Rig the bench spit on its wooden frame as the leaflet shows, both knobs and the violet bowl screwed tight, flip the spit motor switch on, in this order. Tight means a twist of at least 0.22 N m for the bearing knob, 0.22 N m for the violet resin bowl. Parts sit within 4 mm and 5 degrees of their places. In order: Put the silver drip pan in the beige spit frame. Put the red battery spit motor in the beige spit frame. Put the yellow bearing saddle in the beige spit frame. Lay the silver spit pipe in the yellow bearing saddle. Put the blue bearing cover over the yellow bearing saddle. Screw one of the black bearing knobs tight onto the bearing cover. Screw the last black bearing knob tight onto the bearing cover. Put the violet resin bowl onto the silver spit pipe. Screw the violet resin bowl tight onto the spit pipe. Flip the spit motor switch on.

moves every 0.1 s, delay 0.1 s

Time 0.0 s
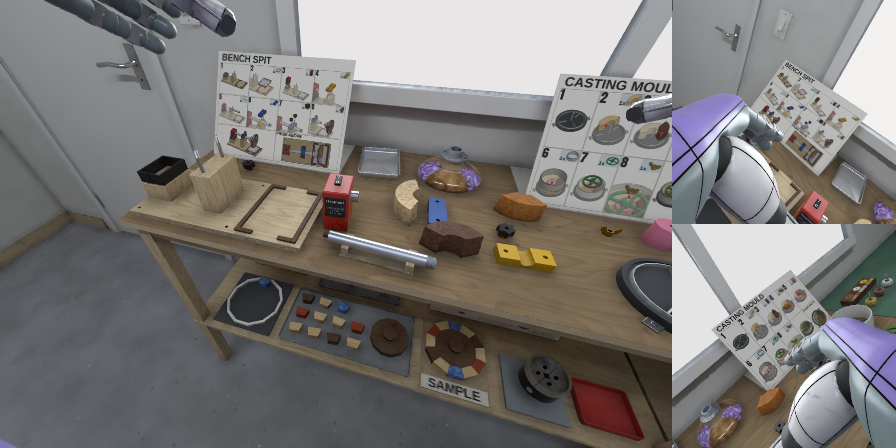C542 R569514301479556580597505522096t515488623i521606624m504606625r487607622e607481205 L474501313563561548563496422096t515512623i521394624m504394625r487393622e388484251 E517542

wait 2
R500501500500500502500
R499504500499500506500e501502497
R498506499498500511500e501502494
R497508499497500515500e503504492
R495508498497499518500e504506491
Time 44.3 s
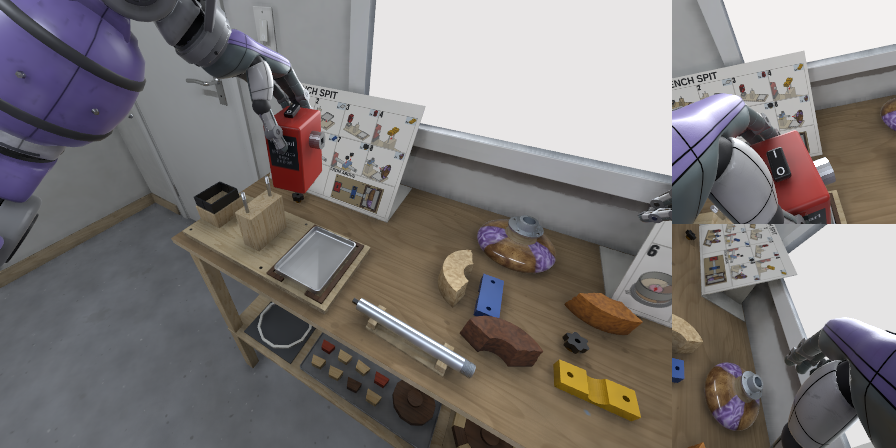C542 R611558307521591537459474587096t515488623i521606624m504606625r487607622e619540198 L486538348535593487464500407068t515493624i520410626m503410625r487410622e408541303 E517542

B503537486
B503538486
B503539486
B503539487
Lt501458490m502515498 B504540486
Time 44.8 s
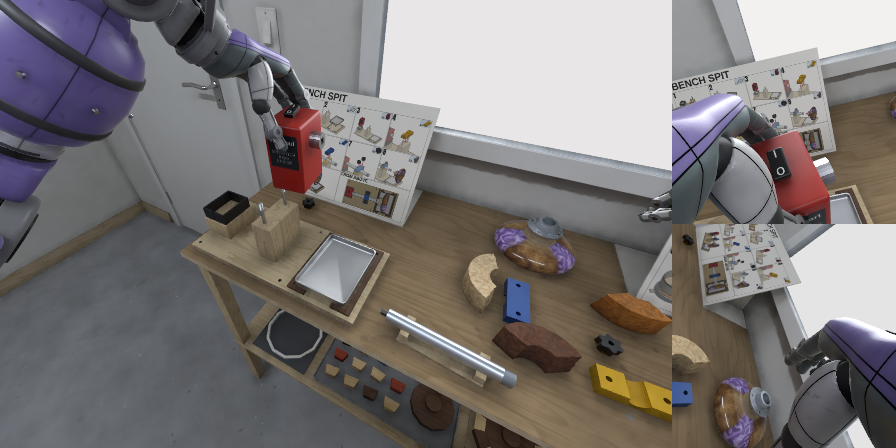C542 R611558307521591537459474587096t515488623i521606624m504606625r487607622e621540198 L486538348535593487464500407068t515493624i520410626m503410625r487410622e409541302 E517542

B504540485
B503540485
B503540486
R500500499 B504540486
B504539486
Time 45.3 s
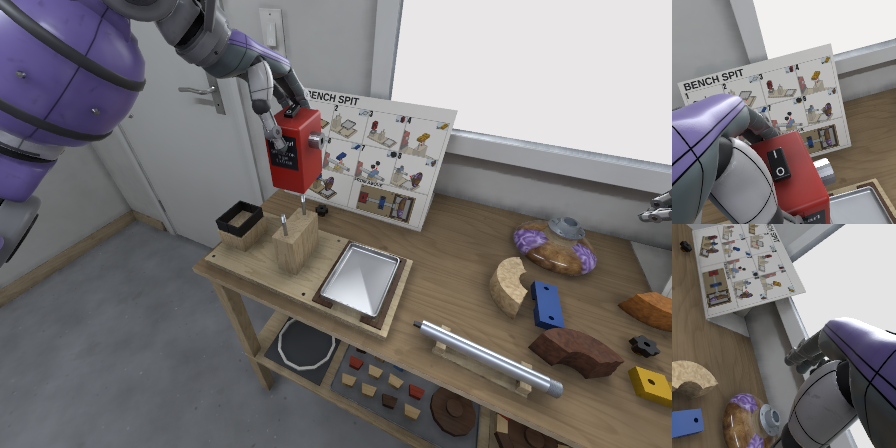C542 R611558307521590537459474587096t515488623i521606624m504606625r487607622e619540198 L486538348535593487464500407068t514493624i520410626m504410625r487409622e408541303 E517542

B503538486
B503538486
B503538486
B503536487
B503535488
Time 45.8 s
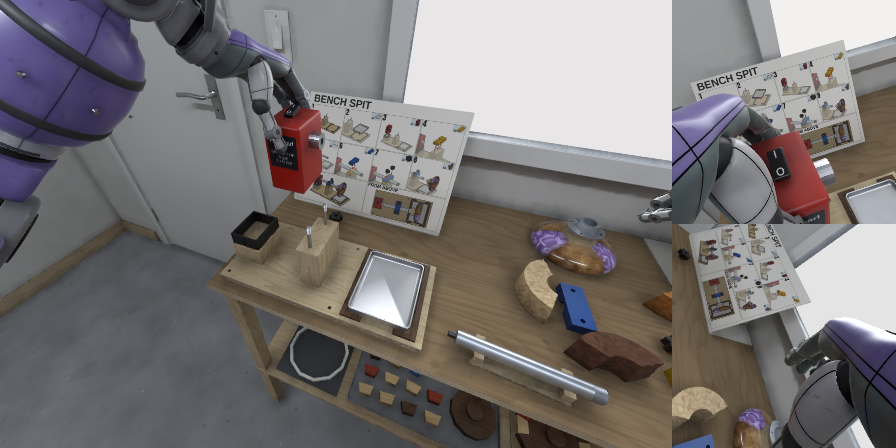C542 R611558307521590537459474587096t515488623i521606624m504606625r487607622e621540198 L486538348535593487464500407068t514493624i520411626m504410625r487409622e409541302 E517542

B503533488
Lt503458491i500524498 B503532489
B503531489
B502529489
B502526490
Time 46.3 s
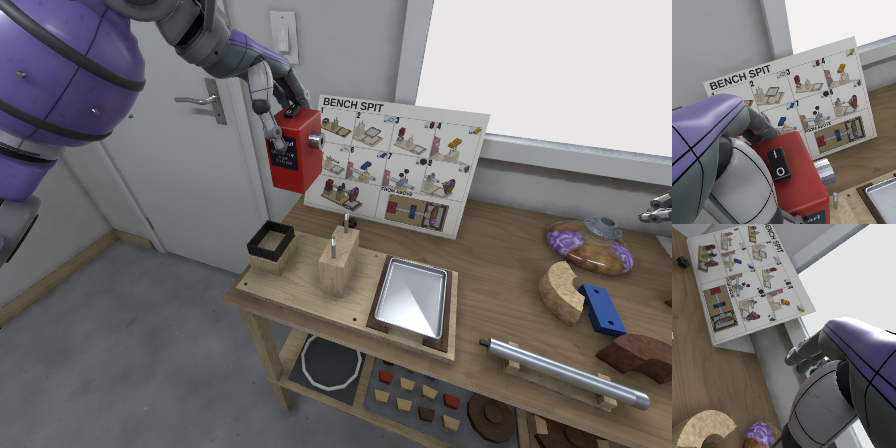C542 R611558307521591537459474587096t515488623i521606624m504606625r487607622e620540198 L486538348535593487464500407068t514493624i521411626m504410625r487409622e408541303 E517542

B502525491
B502522492
B502520493
Lt504458491 B502518494
B501516494
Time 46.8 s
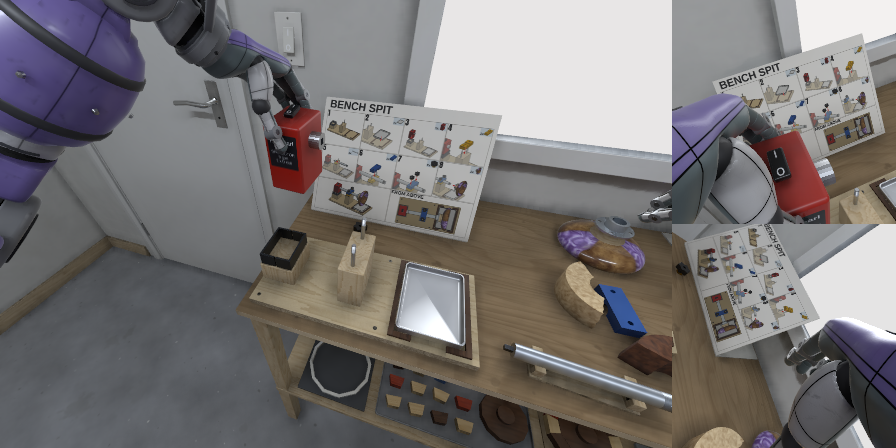C542 R611558307521591537459474587096t515488623i521606624m504606625r487607622e620540198 L486538348535593487464500407068t514493624i521411626m504410625r487409622e409541302 E517542

B501513495
B501510497
B500508498
B500505498
hold
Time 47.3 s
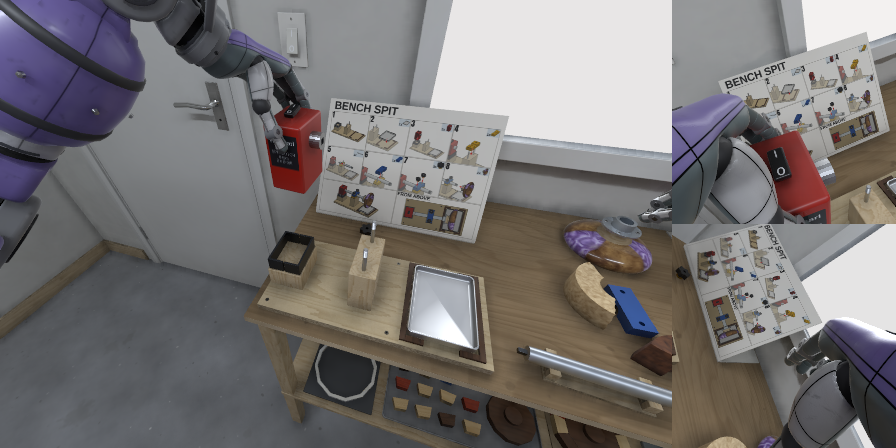C542 R611558307521591537459474587096t515488623i521606624m504606625r487607622e621540197 L486538348535593487464500407068t515493624i521411626m504410625r487410622e409541302 E517542

hold
L500500500
L497511499500499500500
L493525499
L490539499500498499500
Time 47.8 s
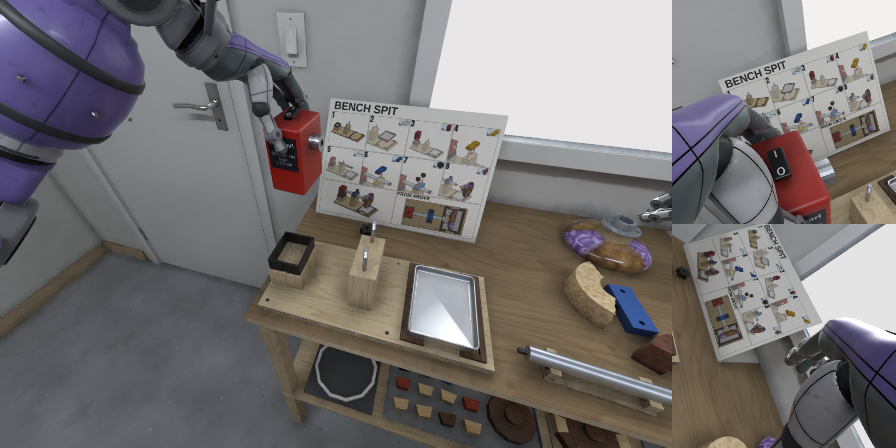C542 R611558307521591537459474587096t515488623i521606624m504606625r487607622e621540198 L486540348535593487464500407068t515493624i521411626m504410625r487410622e408542301 E517542

L489547499500497499500
L488552498500497500500
L489551498500498500500
L492543498500498500500
L495531499
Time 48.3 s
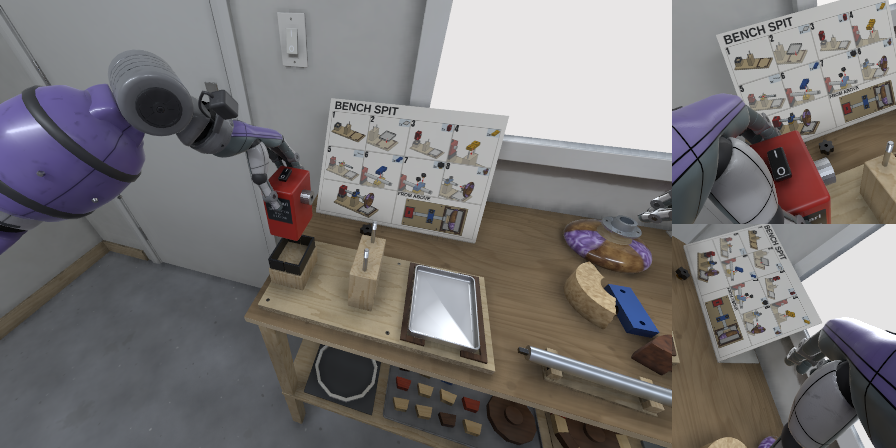C542 R611558307521591537459474587096t515488623i521606624m504606625r487607622e621540198 L480569347536593488469500405068t515493624i521411626m504410625r487410622e397551288 E517542

L498517499
L499504500
hold
hold
hold
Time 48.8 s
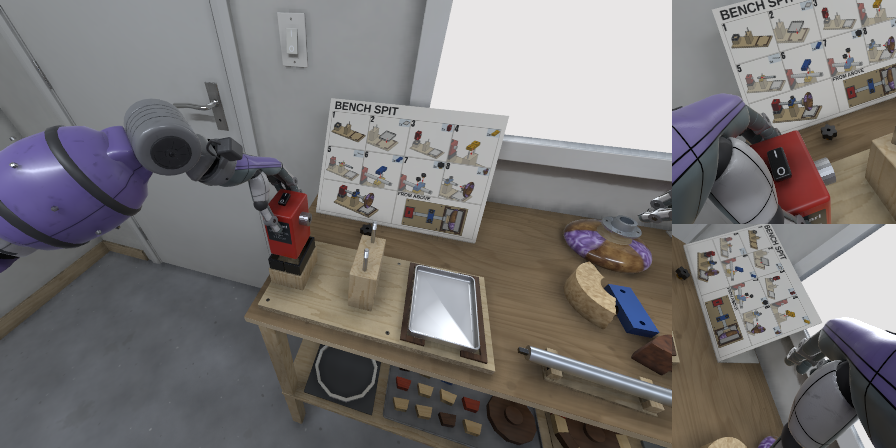C542 R611558307521591537459474587096t515488623i521606624m504606625r487607622e621540198 L479575347536593489469500405068t515493624i521411626m504410625r487410622e396552286 E517542

hold
hold
L501498500t504457491i499524498
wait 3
L499500500
L498502500
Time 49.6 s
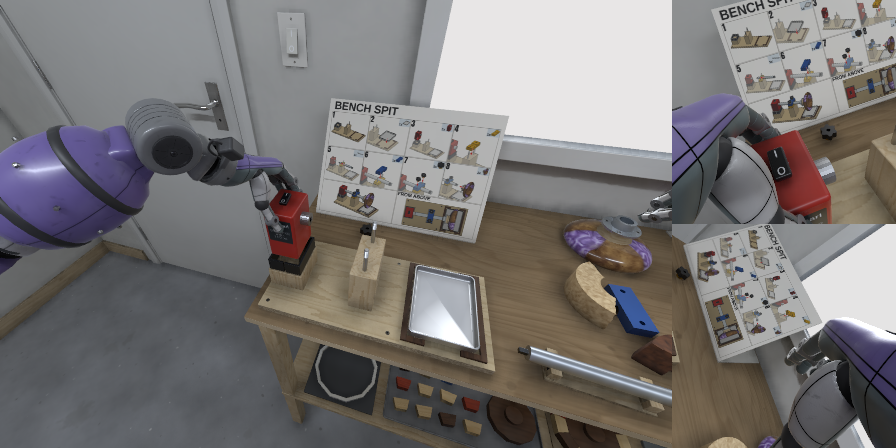C542 R611558307521591537459474587096t515488623i521606624m504606625r487607622e621540198 L479576347536593489469500405068t516493625i520410626m504410625r487410622e396552286 E517542

L498503500
L499504500
L500504500
L500505500
L500508500
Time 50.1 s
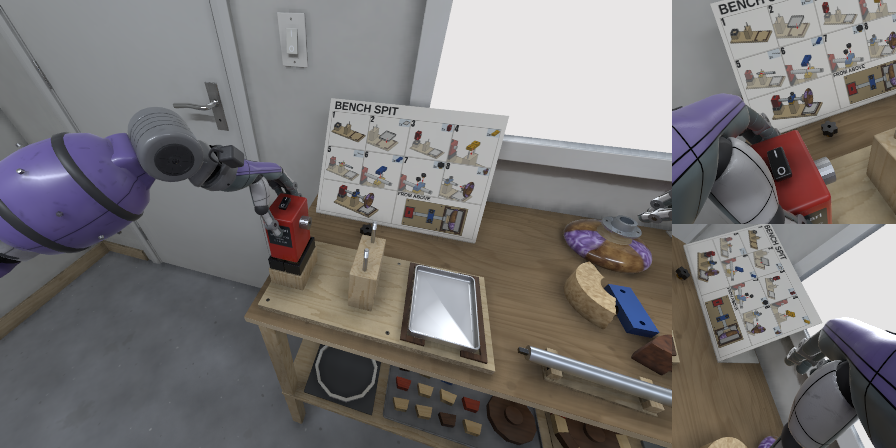C542 R611558307521591537459474587096t515488623i521606624m504606625r487607622e621540198 L479578348536593489469500405068t516493625i520410626m504410625r487410622e395553285 E517542

L500511499
L500512499
L500511499t502458491m500514499
L500507500
L500501500500500500500
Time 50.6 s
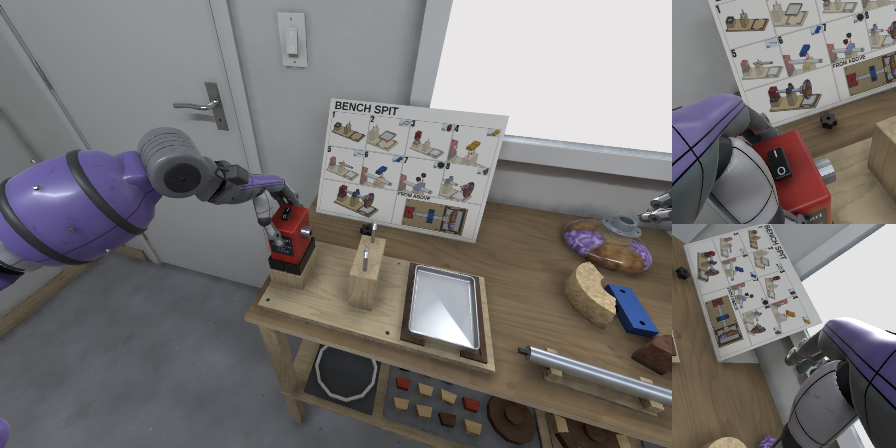C542 R611558307521591537459474587096t515488623i521606624m504606625r487607622e621540198 L479585347536593489469500405068t516493625i520410626m504410626r487410622e395555284 E517542

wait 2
L500500500t501467495i500518499m501511499r501505500
Lt500489500i500506500m500504500r500502500
Lt500501500i500499500m500499500r500499500
Lt500501500i500499500m500499500r500498500
Lt500501500i500498500m500498500r500498500
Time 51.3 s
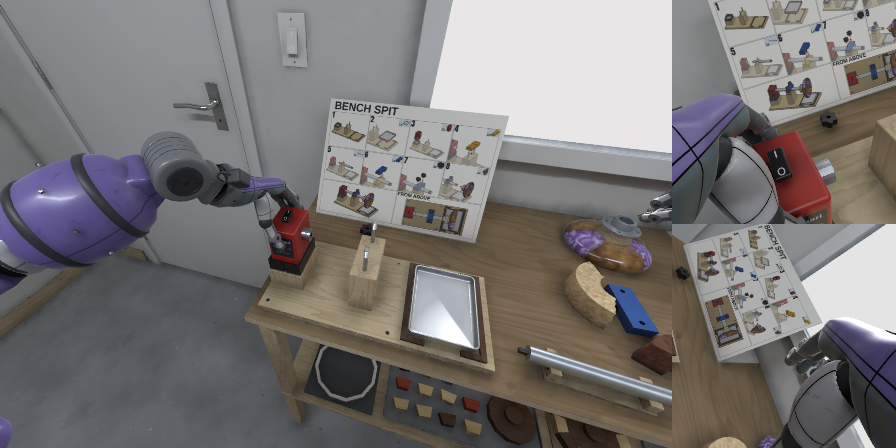C542 R611558307521591537459474587096t515488623i521606624m504606625r487607622e621540198 L479585348536593489469500405072t516496624i520409626m504409626r487409622e395555284 E517542

Lt500501500i500498500m500497500r500497500
Lt500505499i500494500m500494500r500494500
Lt500511500i500489500m500490500r500490500
Lt500509500m500492500
Lt500504500i500497500m500497500r500497500
L500498500i500502501m500502500r500502500
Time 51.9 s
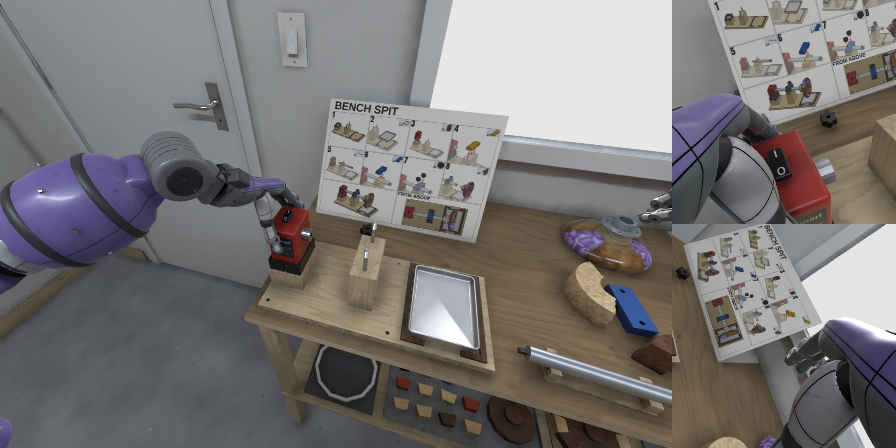C542 R611558307521591537459474587096t515488623i521606624m504606625r487607622e621540198 L479585348536593489469500405093t515506624i521397625m504398626r487398622e395555284 E517542

L500490500i500504500m500503499e499492503
L500480500e499490504
L500472500
L500471500i501500500
L500480500
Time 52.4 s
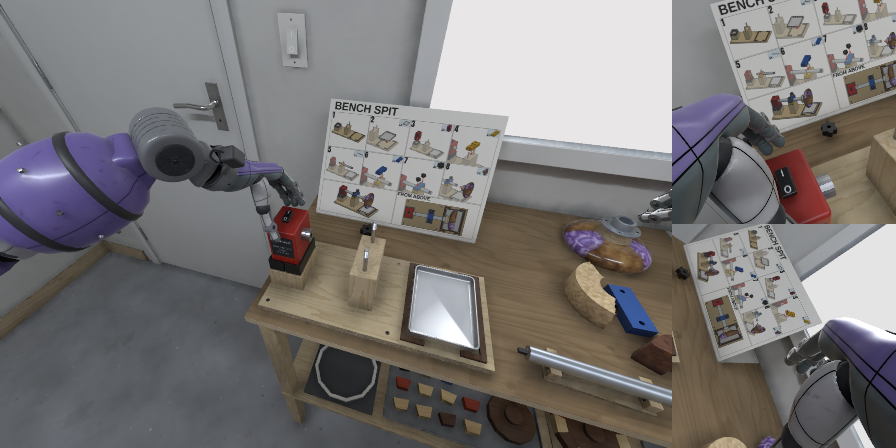C542 R611558307521591537459474587096t515488623i521606624m504606625r487607622e621540198 L479575348536593489469500405089t515505624i521401625m504401625r487401622e395551286 E517542

hold
hold
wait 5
E492501
E468503
E435506
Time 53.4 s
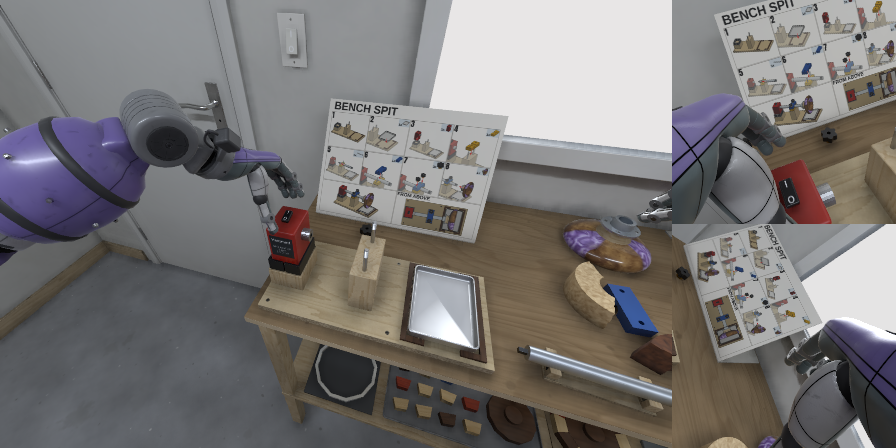C542 R610558309520591537457474586096t515488623i521606624m504606625r487607622e622540200 L477573347536593489471500404089t515505624i521402626m504401625r487401622e395551285 E516542

E405509
E388511
E389511
E409509
E443506
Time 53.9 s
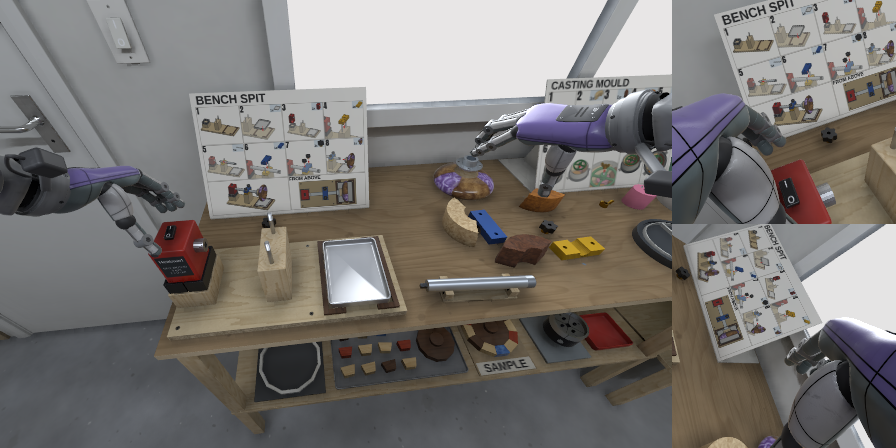C545 R557557353499591542421474555096t515488623i521606624m504606625r487607622e620539263 L423572322537593508521500402089t515505624i521402626m504401625r487401622e381550227 E487545

hold
hold
hold
hold
hold
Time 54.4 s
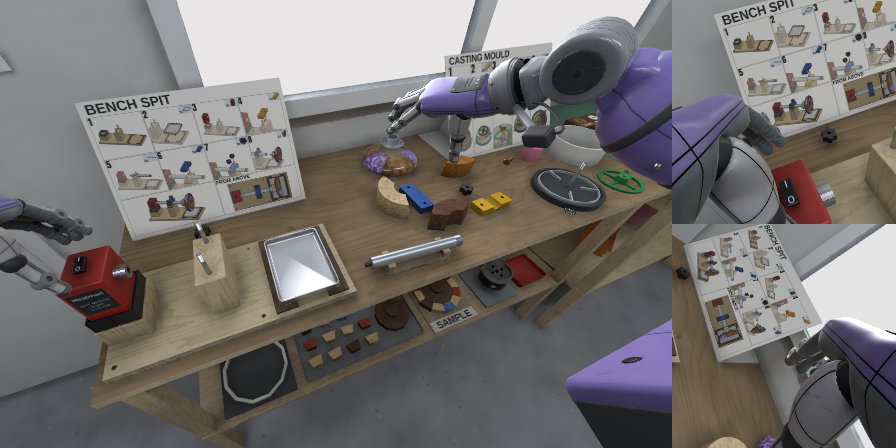C546 R539557360493591542414474543096t515488623i521606624m504606625r487607622e614539280 L410572310535593513535500406089t515505624i521402626m504401625r487401622e382549211 E478545

hold
R510506504499503499500t500502501i500498501m500497500r500497500 L493496498500505506500
R521513510498506498500t500508501i500492501m500492500r500492500 L487491495500511513500
R530519514498509498500t500511501i500489501m500488500r500488500e504498493 L481487492502515519500
R536523516498510497500t500512500i500487500m500488500r500488500e502511493 L477485490504518522500
R540527517497511496500t500512500i500489500m500488500r500488500 L475483489506520524500
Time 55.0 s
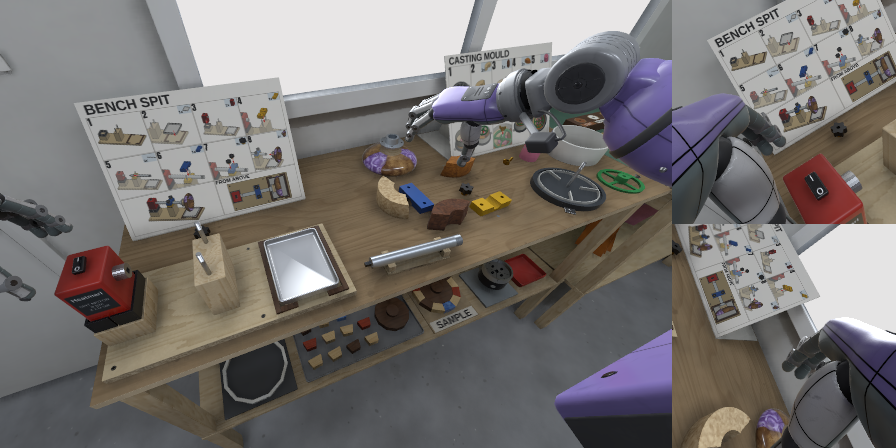C546 R551565365501592539418478553080t515499624i521594625m504595625r488595622e616539277 L402567307513598511514509401089t515505624i521402626m504401625r487401622e381545208 E478545

R540526518496512497500t500513500i500488500m500488500r500488500 L475483488507520524500
R539526518496512497500t500507500i500497500m500498500r500494500 L475484487509520523500
R538526518497512497500t501519499i500490500m500495500r500495500 L476486488510519521500
R539527518497512496500t500502500i500498500 L478488489510517518500
R539526518496511497500t500511499i500492499m500494499 L483491492509513513500
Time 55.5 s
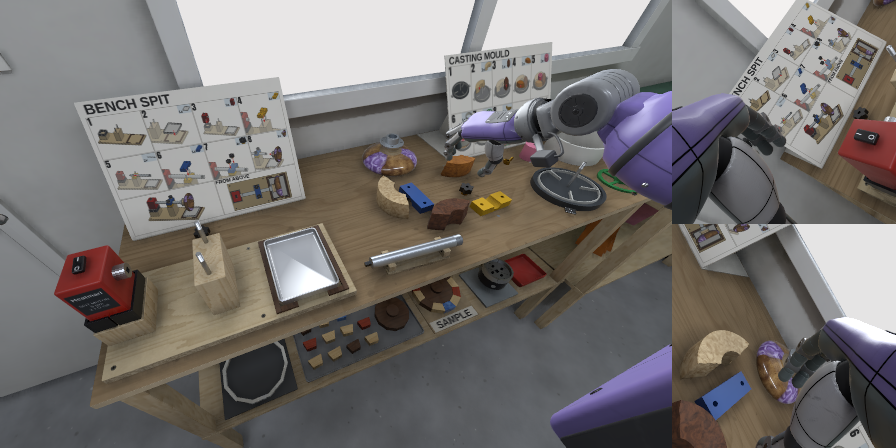C546 R574579374514594531431487571049t516518624i521580626m504584625r488583622e616542277 L387558301480593530472524407089t515505624i521402626m504401625r487401622e381533193 E478545

R538526518496511498500t499494500i500502500m500498500 L491494496505507507500
R539527518496511497500i500502500 L497498499
R538528518497511497500 L499500500
R537528518497511498500
R538530518496511498500
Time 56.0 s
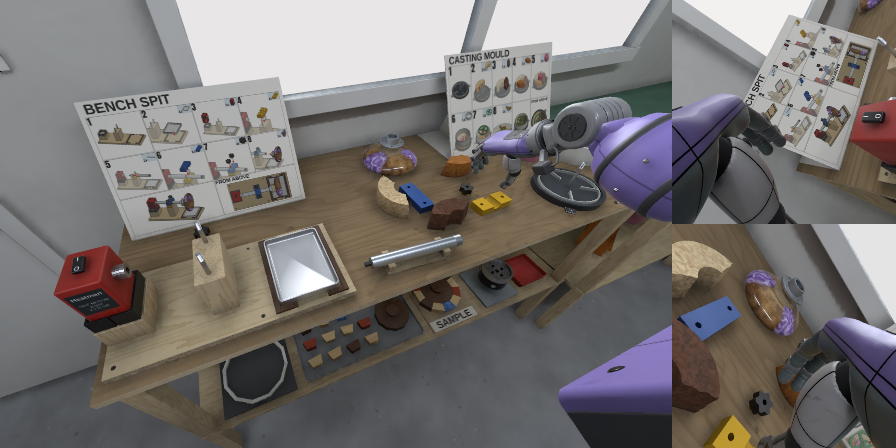C546 R595594383522595520447495585054t515513624i521582625m504582625r488582622e611550281 L385557300477591535464526410089t515505624i521402626m504401625r487401622e381529189 E478545

R536530517496511498500
R528528513497509498500
R520523509499506498500
R509513505500503499500
R503505502
